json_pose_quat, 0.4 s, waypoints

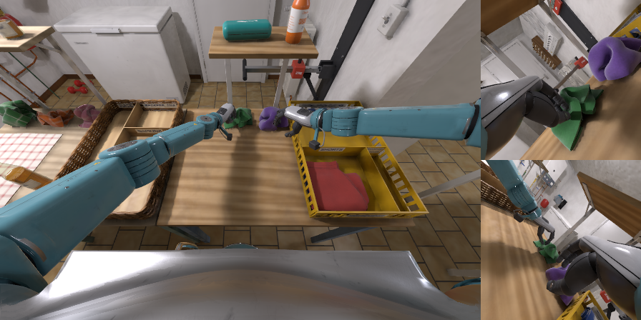R 553 -158 138, 26 22 -94, 72 60 34, 42, tips 15 18 124, 22 75 125, 4 75 125. L 708 39 45, 47 -21 -86, -79 33 -52, 3, tips 15 -38 124, 21 -56 126, 4 -56 126. Base. Head 0 57. Camera 127 0 582, 54 0 -84, 0 -100 0
{"right": {"position": [0.553, -0.158, 0.138], "rotation": [0.074, 0.417, 0.892, 0.158], "gripper": 0.042, "thumb": [0.015, 0.018, 0.124], "index": [0.022, 0.075, 0.125], "middle": [0.004, 0.075, 0.125]}, "left": {"position": [0.708, 0.039, 0.045], "rotation": [0.144, -0.532, 0.803, -0.226], "gripper": 0.003, "thumb": [0.015, -0.038, 0.124], "index": [0.021, -0.056, 0.126], "middle": [0.004, -0.056, 0.126]}, "base": [0.000, 0.000, 0.000], "head": [0.001, 1.000]}

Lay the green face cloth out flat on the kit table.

{"right": {"index": [0.022, 0.074, 0.125], "middle": [0.004, 0.074, 0.125]}, "left": {"position": [0.707, 0.043, 0.043], "rotation": [0.108, -0.557, 0.808, -0.158], "gripper": 0.007, "thumb": [0.015, -0.036, 0.124], "index": [0.021, -0.058, 0.125], "middle": [0.004, -0.058, 0.125]}}
